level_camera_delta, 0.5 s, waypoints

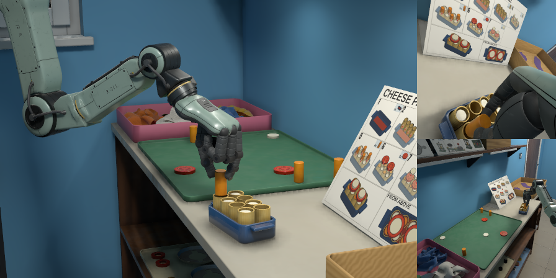R 17 384 1350, 2 100 -2, 86 -3 -51, 9, tips 20 37 148, 21 76 150, 9 54 76, -13 52 68. Base. Camera 501, 0 23 97, 100 2 0

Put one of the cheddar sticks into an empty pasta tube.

R499505501500500500491t501509498i501491498m500500500r500500500
